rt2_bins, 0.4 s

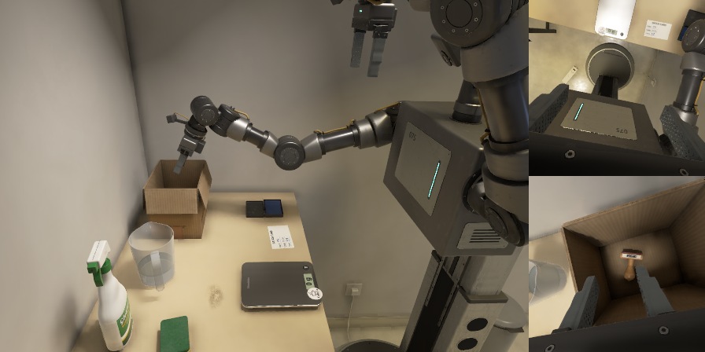R 790 -250 1148, 44 1 -90, -5 -100 -4, 45. L 317 -6 1513, 0 0 -100, 0 -100 0, 110. Camera 574 720 1623, -6 -88 -47, -100 5 3

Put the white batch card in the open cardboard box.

0 72 151 126 172 95 72 189 128 128 128 128 128 128 0
